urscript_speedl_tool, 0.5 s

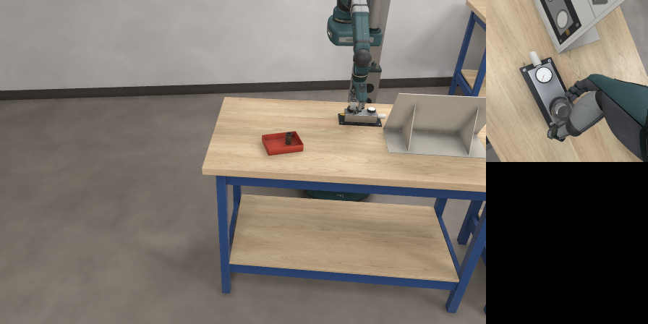R 519 999 1899, -17 80 58, 22 60 -77, 75, tips 16 2 125, 21 92 125, 4 92 125. Base. Camera 1960, 0 58 82, 100 1 0

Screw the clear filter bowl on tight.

speedl(in_tool([0.004, -0.002, 0.003, 0.00, -1.18, -1.58]), a=5)
rq_move(56)
set_thumb([0.000, 0.000, 0.000])
set_index([0.000, 0.000, 0.000])
set_middle([0.000, 0.000, 0.000])
set_base([0.000, 0.000, 0.000])
